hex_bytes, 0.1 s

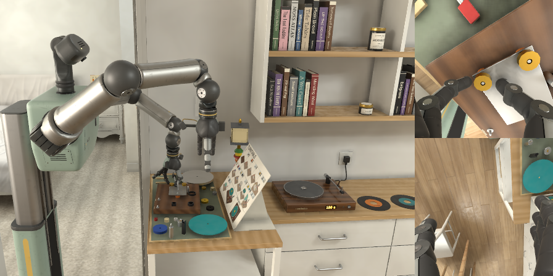R 8 501 1277, 0 100 0, -3 0 100, 126, tips 0 -75 145, 23 74 147, 0 74 147, -23 74 147. L -166 879 1893, -3 100 2, 85 4 -53, 31, tips 0 25 144, 23 -103 129, 0 -24 146, -23 -102 130. Base. Camera 954, 1 32 95, 100 -2 0

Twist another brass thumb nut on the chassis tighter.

8008008008008008000008008008008008008008008008008008008007FA7F97E77FD7FF7EABF8800800800800800800800800800800800800800800800
